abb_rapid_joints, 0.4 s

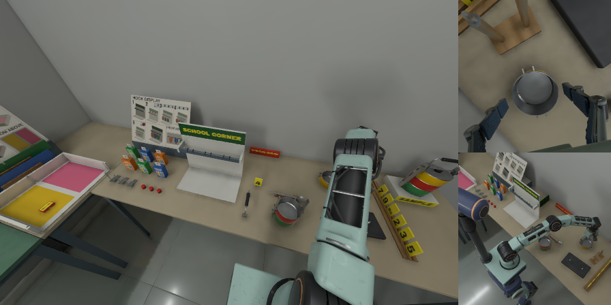R joints 13 73 -27 45 28 67 77, 654 -270 64, -1 0 -100, -94 35 1, 121. Torso joints 399. Base. Camera 0 156 740, 70 19 -69, 25 -97 0
MoveAbsJ [13.3,72.5,-27.2,45.2,28.0,67.3,76.5], vmax, fine, tool0;
g_MoveTo 121.5;
Set_torso [398.6];
Set_base [0.0,0.0,0.0];

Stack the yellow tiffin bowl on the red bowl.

MoveAbsJ [13.6,73.8,-26.6,45.8,28.4,65.0,76.1], vmax, fine, tool0;
Set_base [-0.2,0.2,0.0];
